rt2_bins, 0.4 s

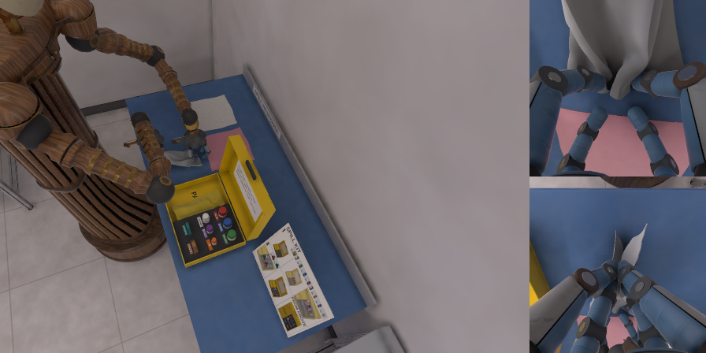R 324 67 946, 7 4 -100, 30 95 6, 6, tips 0 -10 183, 9 1 183, 0 15 181, -11 0 184. L 520 162 843, 12 -12 -99, -94 32 -15, 48, tips 0 35 177, 33 0 178, 0 -33 177, -32 0 177. Base. Camera 793 -830 2392, 6 50 -86, 99 7 11

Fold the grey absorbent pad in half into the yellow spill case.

0 128 128 128 128 128 128 255 128 128 128 128 128 128 128 128 128 128 128 128 125 129 128 126 128 128 193 128 127 128 128 128 128 128 128 128 128 128 128 128 128 128
